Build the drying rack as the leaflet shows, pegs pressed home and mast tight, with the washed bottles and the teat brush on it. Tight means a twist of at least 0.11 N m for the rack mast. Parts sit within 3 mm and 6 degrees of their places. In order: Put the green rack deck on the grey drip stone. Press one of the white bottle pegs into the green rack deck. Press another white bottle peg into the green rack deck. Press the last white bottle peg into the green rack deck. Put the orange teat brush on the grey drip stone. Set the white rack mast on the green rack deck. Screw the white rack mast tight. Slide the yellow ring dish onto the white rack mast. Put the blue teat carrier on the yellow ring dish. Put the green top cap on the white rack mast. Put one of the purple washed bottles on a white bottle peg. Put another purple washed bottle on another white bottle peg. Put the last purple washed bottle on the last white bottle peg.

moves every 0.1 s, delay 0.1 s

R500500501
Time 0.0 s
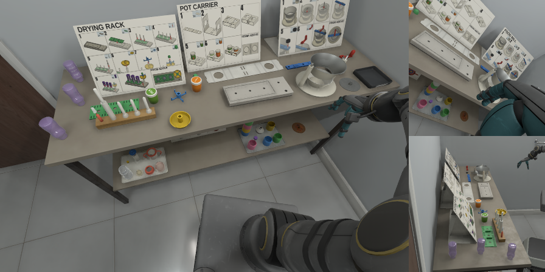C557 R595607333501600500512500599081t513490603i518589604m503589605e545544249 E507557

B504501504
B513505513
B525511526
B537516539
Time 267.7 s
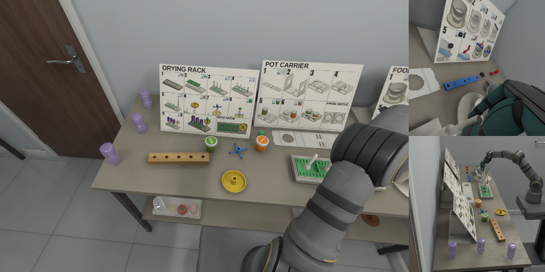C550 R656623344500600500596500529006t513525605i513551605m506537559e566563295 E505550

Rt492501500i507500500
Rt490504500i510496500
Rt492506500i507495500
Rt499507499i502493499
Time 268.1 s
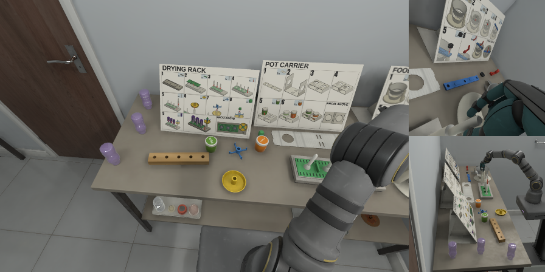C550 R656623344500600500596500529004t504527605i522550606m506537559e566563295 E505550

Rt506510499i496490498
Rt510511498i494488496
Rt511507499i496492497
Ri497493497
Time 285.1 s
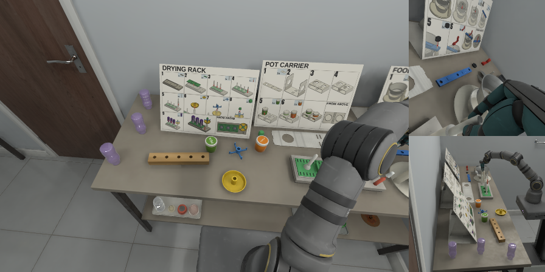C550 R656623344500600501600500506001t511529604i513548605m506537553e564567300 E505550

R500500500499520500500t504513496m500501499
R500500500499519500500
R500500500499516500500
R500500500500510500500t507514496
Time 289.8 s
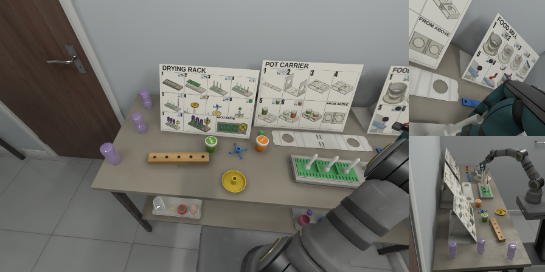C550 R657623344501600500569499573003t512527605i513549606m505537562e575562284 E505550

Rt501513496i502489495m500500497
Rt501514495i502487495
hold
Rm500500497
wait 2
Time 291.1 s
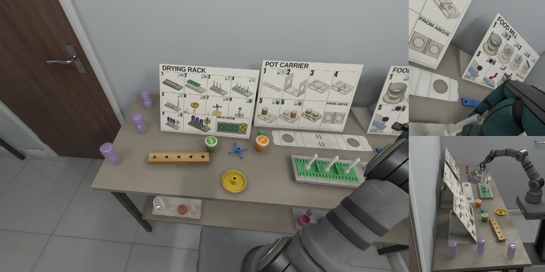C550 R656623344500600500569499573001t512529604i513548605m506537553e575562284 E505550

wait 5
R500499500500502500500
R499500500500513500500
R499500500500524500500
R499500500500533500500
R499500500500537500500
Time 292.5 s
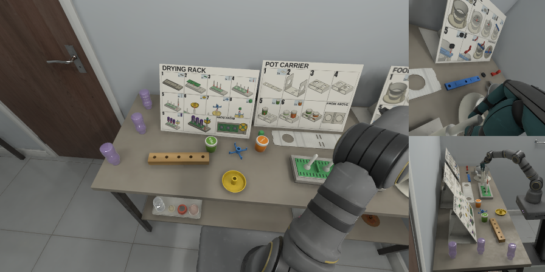C550 R656623344500600501598500519001t508529604i513547605m506538553e565565298 E505550

R499500500499538500500t508513496
R499500500499528500500
hold
hold
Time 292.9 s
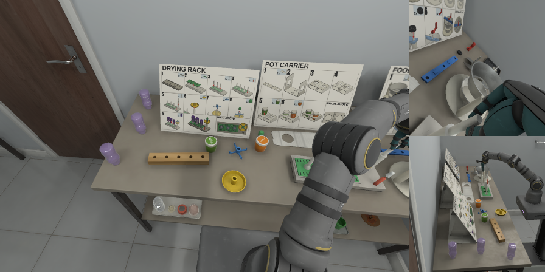C550 R657623344500600500598500478000t507530604i513547605m506538553e564572305 E505550

R499499502500502500500t511512497i502489496
hold
hold
hold
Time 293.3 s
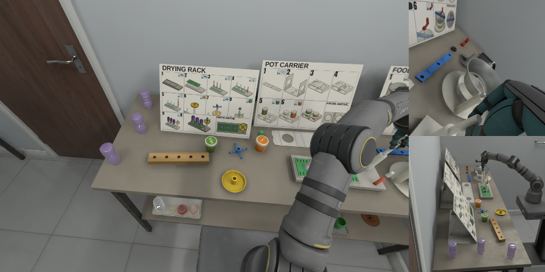C550 R656623344500600500597500477001t507530604i513548606m506538553e564572305 E505550

R500500501t506507498i500494498
Rt500501500i500499500
Rt500499500i500501500
Rt501498500i500501500
Rt502498500i500502500
Rt501498500
Rt501498500i500502499
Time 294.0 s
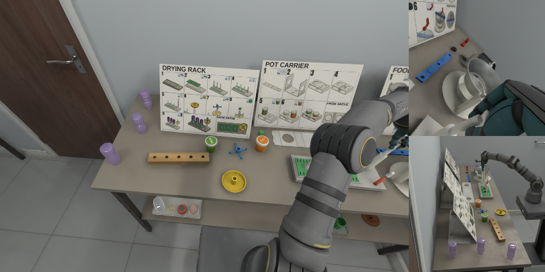C550 R657623344500600500597500477004t508527604i514550606m506538553e565572305 E505550

hold
Rt502500500m500499502
Rt503500500m500499503
Rt503500500m500499506
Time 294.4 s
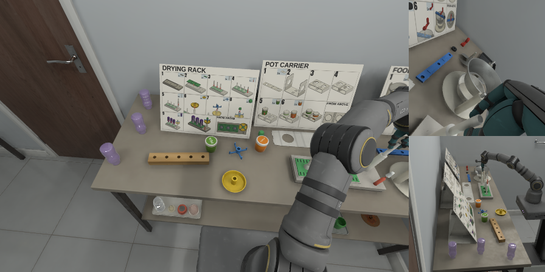C550 R657623344500600500597500477006t509526604i514552605m506537554e565572305 E505550

Rt503500500m500500503
Rm500498504
Rm500499503
hold
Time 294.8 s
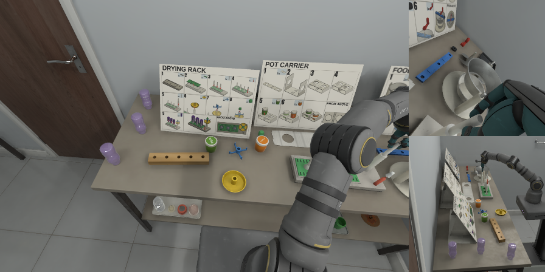C550 R657623344500600500597500477005t512526604i514552605m506536560e565572305 E505550

hold
Rm500501501
hold
Rm500501501
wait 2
R500500500500494500500
R500500500500482500500
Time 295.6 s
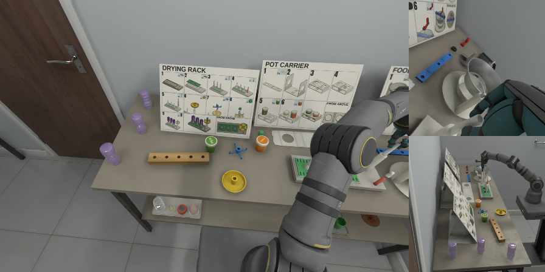C550 R657623344500600500598500480005t512526604i514552605m506537561e565572305 E505550

R500499499500471500500
R499499499500464500500
R499499500500461499500
R499499501501461499500
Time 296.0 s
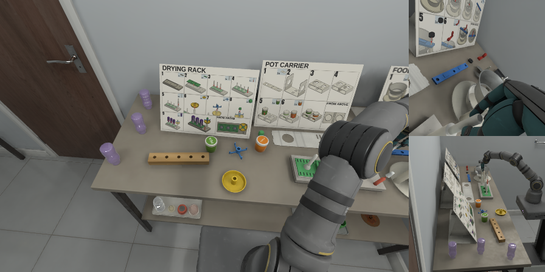C550 R656623344500600500598500522005t512526604i514552605m506537561e565565297 E505550

R500499501501461499500i499500500m500500501
R500499500501463500500
R501499500500464500500
R500499500500467500500
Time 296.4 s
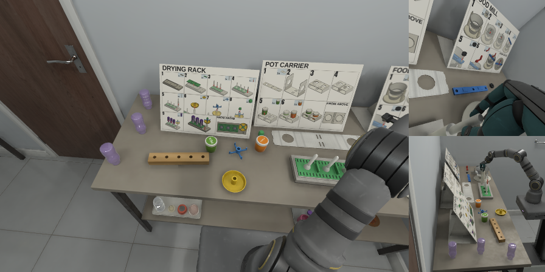C550 R656624344500600500582500557006t512526604i513552605m506537562e571561287 E505550

R500499500501477500500
R500499500501488500500
hold
hold
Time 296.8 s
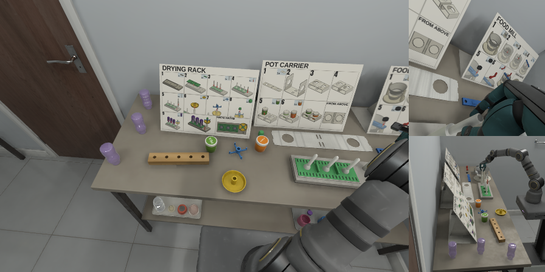C550 R656623343500600501569499572006t512526604i513552605m506537562e575561284 E505550

R500500501
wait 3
Rt500502500i500499500
Rt500504500i500496500
hold
Rt500499500i500496500
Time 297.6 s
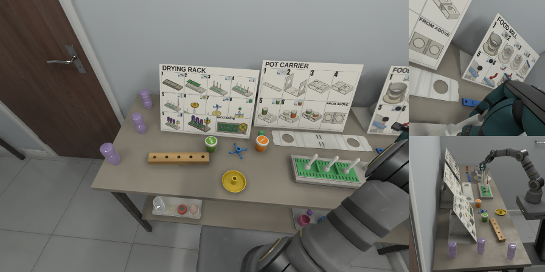C550 R656623344500600501569499572003t512528604i513550605m506537562e575561284 E505550

Rt501502499i501498499
Rt501507498i501494498m500500498
Rt502512496i502490496m500500497
Rt501512496
Ri501490496m500500497
Ri501490496
Rm500500497
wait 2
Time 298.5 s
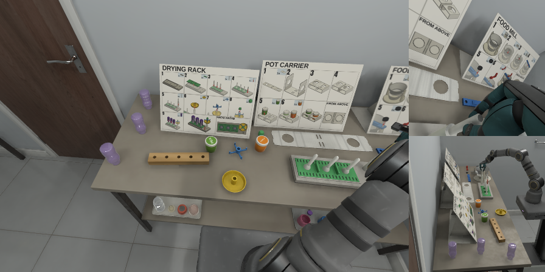C550 R656623344500600501569499572001t512529604i513549605m506537555e575561284 E505550

Rm500500498
hold
hold
Rm500500498
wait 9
R500499500500506500500
R500500500500518500500
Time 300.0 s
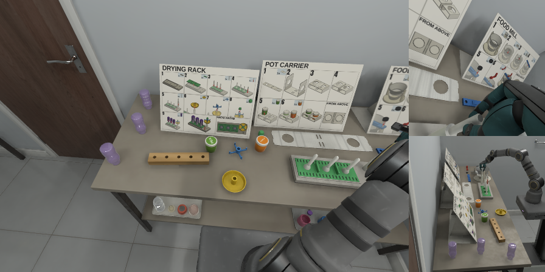C550 R656623344500600501570499571001t512529604i513549605m506537553e575561284 E505550

R499500500500529500500
R499500501500535500500
R500500501499537500500
R500500500499538500500
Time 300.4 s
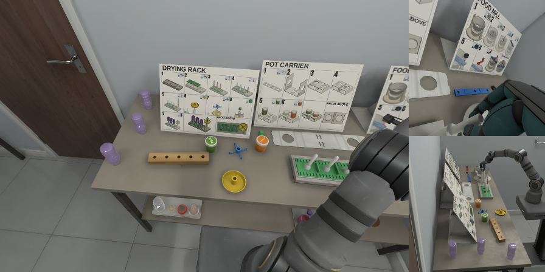C550 R656623344500600501591500542001t510530603i513549605m506537553e568561291 E505550

R500499500499539500500
R500499500500540500500t506510497
R500499500500540500500
R500499501500535499500
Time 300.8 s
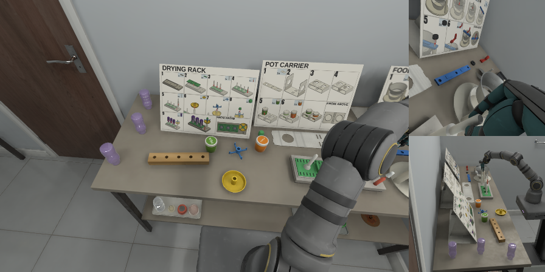C550 R656623344499600501600501491000t509530603i513548604m506537553e564568301 E505550

R499499501499523499500
hold
R499500501500503500500t508511497
hold
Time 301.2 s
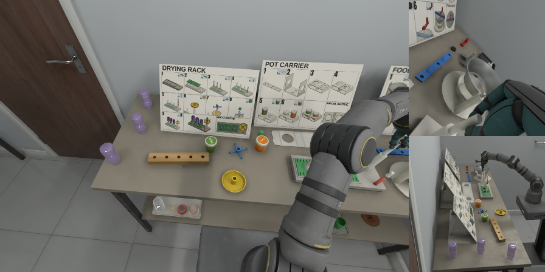C550 R656623344500600500597500476000t509530603i513548604m506537553e564572305 E505550

hold
R500500500500500500500t507509498i501493498
Rt503504499i500497499
Rt500499500i500501500
hold
R500500501
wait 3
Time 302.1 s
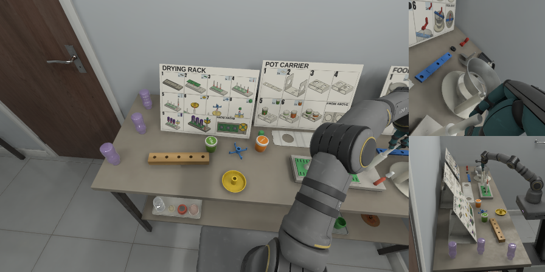C550 R656623344500600500597500476002t508529603i513550604m506537553e564572305 E505550

Ri500499500
hold
Ri500498499
Rt501501499
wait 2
Rt505498501i499502501m500499504
Rt505502500i500499500m499499509
R500499500500495500500t504507499i501495499m499500506
R500499500500483500500t502510497i501492497m500501500
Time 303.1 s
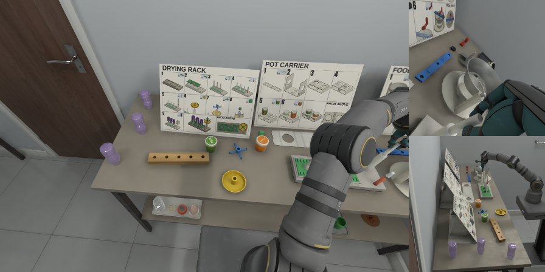C550 R656623344500600500597500477002t512529604i513550605m505536560e564572305 E505550

R500499500500472500500t501505499i501496499m500500497
R500500500500464500500t500502500i500499500
R499500500500462500500m500500498
R499500500501461499500
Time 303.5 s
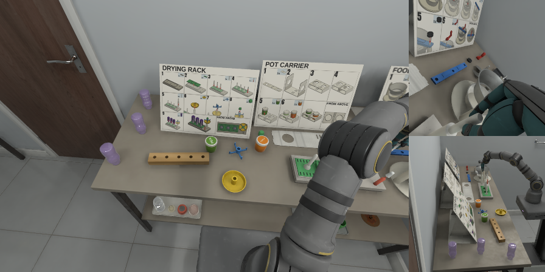C550 R656624344500600500598500520002t513529604i513551605m505537557e565564298 E505550

R500500500501462499500m500501500
R500499500501463499500t499501500m500500501
R500499501500465500500t499500500i500498500m500500502
R500499501500466500500i500499500
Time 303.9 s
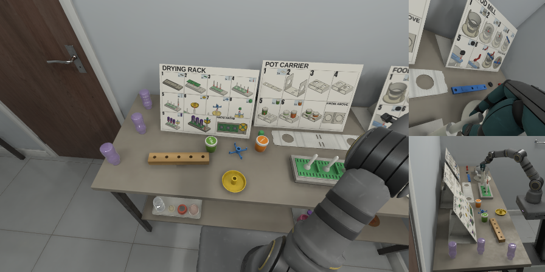C550 R656624344501600501584499555002t513529604i513551605m505537557e570560287 E505550

R500499500500475500500m500500502
Rm500500502
hold
Ri500499500m500500502
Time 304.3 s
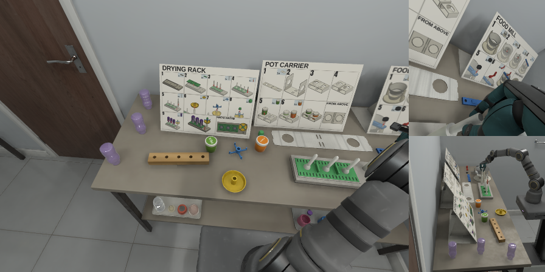C550 R656623343501600501570499572003t512529604i513551606m506537560e574561283 E505550

hold
hold
Ri500499499
hold
R500499501500499500500
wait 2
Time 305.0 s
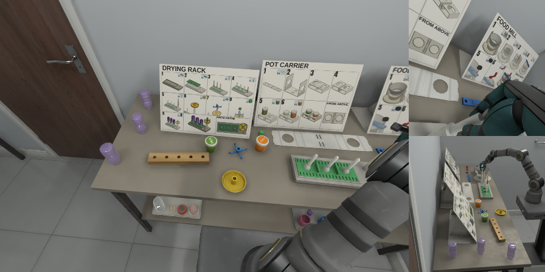C550 R656623343501600501569499572002t513529604i513551605m506537561e575561283 E505550

Rt501500500
Rt501503499i501497499
Rt501506498i501494498m500500498
Rt501505499i501495499m500500497
hold
Rm500500497
hold
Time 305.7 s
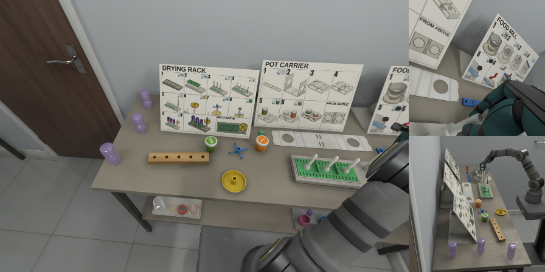C550 R656623343501600501569499572002t513529604i514550605m506537557e575561283 E505550

Rt500505499m500500498
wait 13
R499500500500505500500
R499500500500516500500
R499501500500526500500
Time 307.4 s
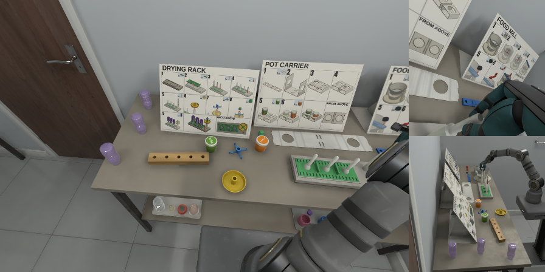C550 R656623343501600501573499568001t512530604i514551605m506537556e573561284 E505550

R500501501500533500500t501505498i501494498
R500500501500536500500t502506498i501493498m500500499
R500500500500538500500t502507498i501492498m500500498
R500500500499539500500t503509497i501491497
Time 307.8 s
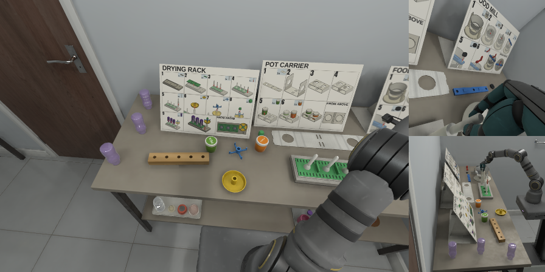C550 R656623344500600501592499539001t511530604i514550605m506537556e567562292 E505550

R500500500499540500500t504510497i501490497m500501498
R500500501499540500500t505511497i501489496
R500500501499537500500
R499500500499526499500m500500499
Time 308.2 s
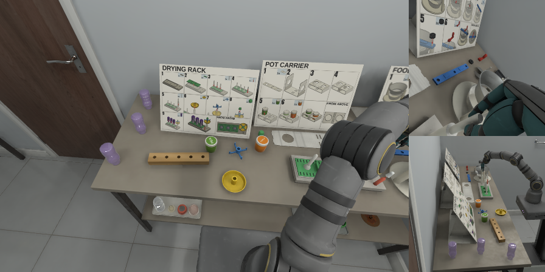C550 R656623344500600501600500493000t510530604i514549605m506538553e564569302 E505550

R499500500500514499500t507509497i501492497
Rt507510497i501491497
Rt507511496i501490496
hold
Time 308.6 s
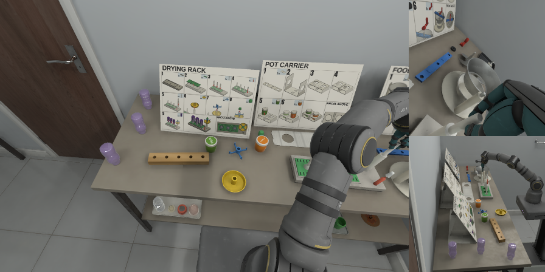C550 R656623344501600500597499476001t509530604i513550605m506538553e564572305 E505550

hold
Rt504505499i501495499
Rt500500501i500500501
Rt500499500i500501500
Rt500499500
Ri500500499
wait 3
Rt501499500
hold
hold
R500499501500498500500t501494500i500505500m500500501
R500499501500496500500t502491500i500511500m500500502
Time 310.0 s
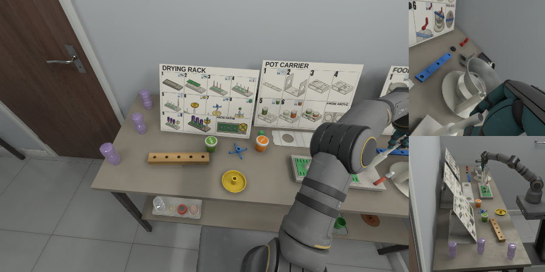C550 R656623344501600500597499477005t510527604i513552605m506538553e564571305 E505550

R500499500500493500500t502491500m500499506
R500500500500490500500i500504500m500500505
R500500500500486500500t501497500m500500505
R500500500500483500500m499500505
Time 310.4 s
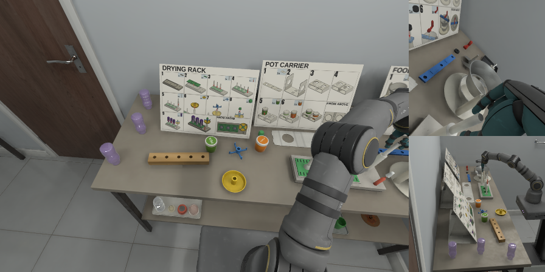C550 R656623344501600500599499485017t512519604i513561605m506537558e564569303 E505550

R500500500500480500500
R499499500500479500500
R500499500500478500500m500500501
R500499500500478500500
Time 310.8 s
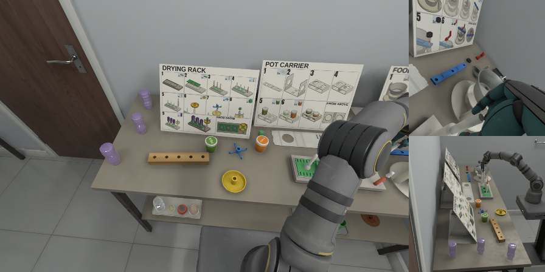C550 R656623344501600500599499512018t512518604i513560605m505537562e564565298 E505550

R500500500500478500500
R500500500500478500500
R500500500500478500500
R500499500500478500500
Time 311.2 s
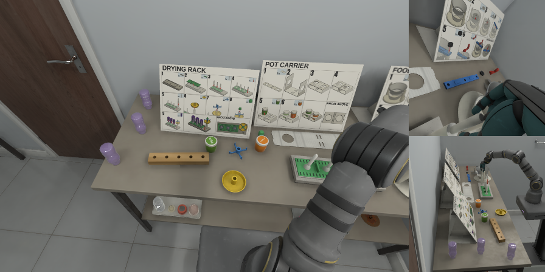C550 R656624344501600500593499537018t512518604i513560605m505537562e567561292 E505550

R500499501500478500500
R500499501500478500500
R500499501500478500500
R500500500500478500500
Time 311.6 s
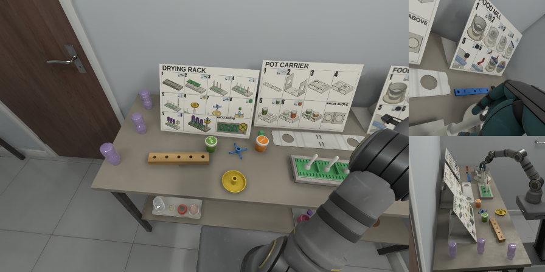C550 R656623344501600500580500560018t512518604i513560605m505537562e571561286 E505550

R500500500500478500500
R500500500500478501500
R500499500500479500500
R500499500500480500500
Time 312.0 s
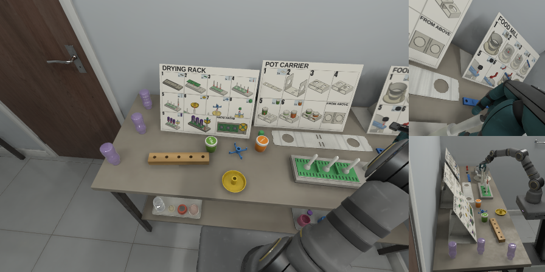C550 R656623344501600500562500578018t512518604i513560605m505537562e576562282 E505550

R499500501500482500500
R500500501500485501500
R500500500500489501500
R500500500501493500500
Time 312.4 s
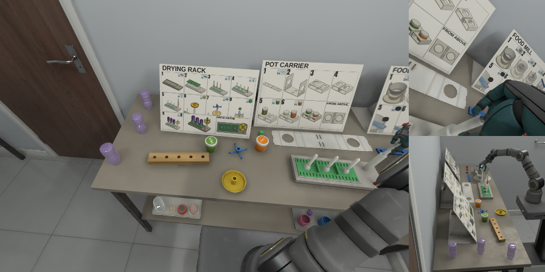C550 R656623344501600500547500588018t512518604i513560605m505537562e580564280 E505550

R500500500501496500500
hold
hold
hold
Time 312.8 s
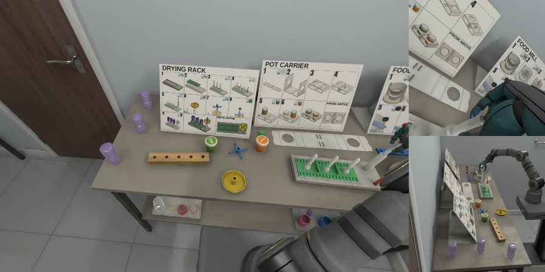C550 R656624344500600501543499590018t512518604i513560605m505537562e581565280 E505550

hold
R500499499
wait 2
R499500500
hold
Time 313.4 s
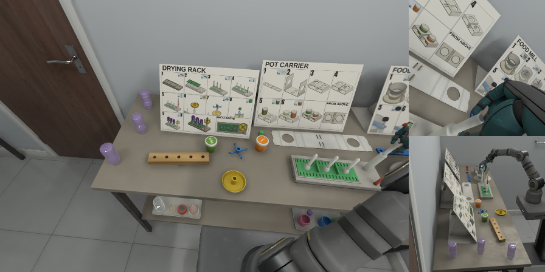C550 R656624343500600500543499590018t512518604i513560605m505537562e581564280 E505550

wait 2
Rt501504500i500497500
hold
Rt500504500i499497500
Rt500503500i499497500
Rt500503500i500497500
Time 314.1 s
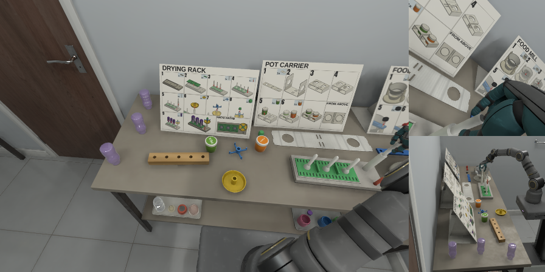C550 R656623343500600500543499590012t513522604i513557605m505537562e581564280 E505550

Rt500503500i500496500
Rt500503500i500496500
Rt500503500i500496500
Rt500503500i500496500
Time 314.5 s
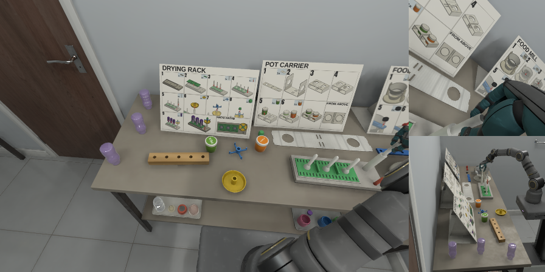C550 R656623343500600500543499590006t513526604i513553605m505537562e581564280 E505550

Rt500503500i500496500
Rt500503500i500501500
Rt500503500i500501500
Rt500504500
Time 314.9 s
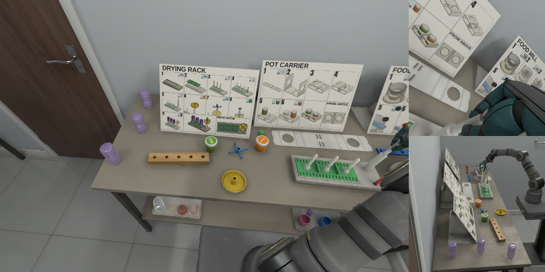C550 R656623343500600500543499590002t513530605i513553605m505537563e581564280 E505550

hold
Rt500504498i501494498
Rt501513495i502484495m500500497
Rt502516493i503482493
Rt502516493
Rt502517493i503483493m500500497
hold
Rt501514495i503486495m500500497
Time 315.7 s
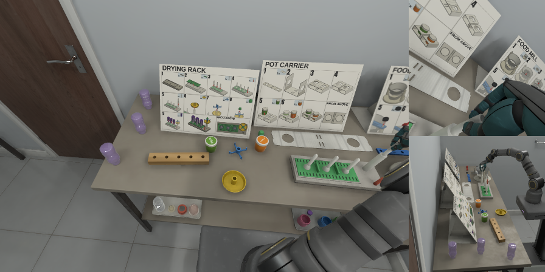C550 R655624343500600500543499590000t513532604i513549605m505537558e581564280 E505550

Rt501513495i502488495m500500497
hold
R500499500499504500500m500500498
R501499500500508500500
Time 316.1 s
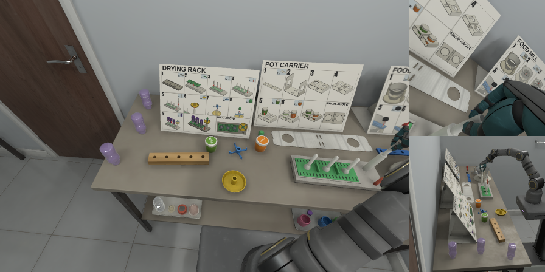C550 R655624343500600500544500590000t513532604i513550605m505537555e581564280 E505550

R501499500500510500500m500500498
R500499500500511500500
R500499500500512500500t501516494i503484494m500501498
R500499500500512500500t502519492i504481492
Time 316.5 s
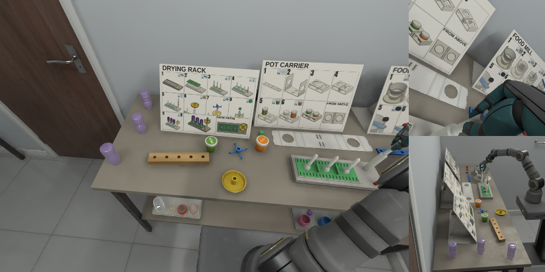C550 R656624343500600500555500584000t513532604i513550605m505538553e578563281 E505550

R501499500500512500500t502517493i503483493
R501500500499512500500t502514495i503486495
R501500500499512500500t503517493i503484493
R500500500499512499500t503521491i502481491
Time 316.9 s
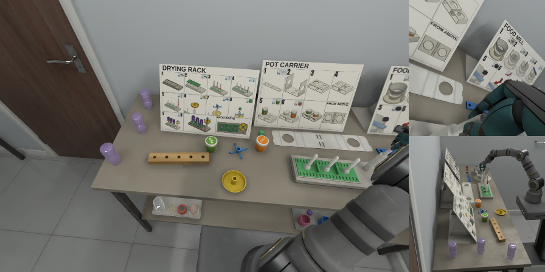C550 R656624343500600500565500576000t512532604i515549605m505538553e576561283 E505550

R500500500500512499500t503518493i501484493
R500499500500512500500t504521491i502482492
R501499499500511500500t505519492i502483493
R501499499500512500500t506521491i503482492
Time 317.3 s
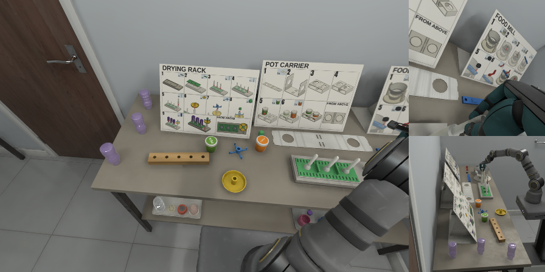C550 R656624344500600500576500565000t510532604i513549604m505538552e573561285 E505550

R501500498500512500500t507523489i504479490
R501500499500512500500t507526487i503477488
R501500500500511500500t505519492i499483492
R501500499499512500500t507520491
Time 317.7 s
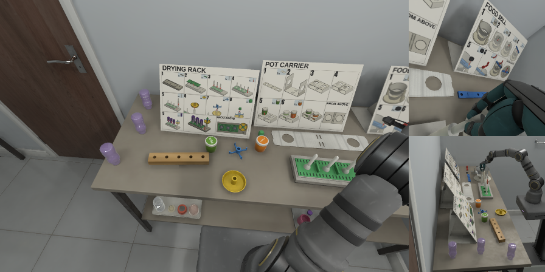C550 R655624344500600500583500555000t511533604i514548604m505538552e570560288 E505550

R502499498499512500500t507522489i503480491
R502499498499512500500t507525487i504478489
R502499497500512500500t501523487i504476486
R501500497500512500500t499519489i505476486
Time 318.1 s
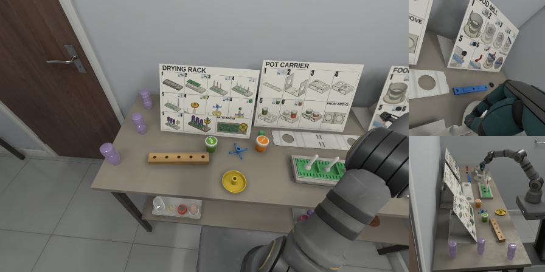C550 R656624344500600500590500543000t518542600i514544604m505538552e569562291 E505550

R500500497500512500500t494491504i499506502m500498510
R500500498499512500500t494494504
R500500498499512500500
R501500497499512500500t496499500i500497499
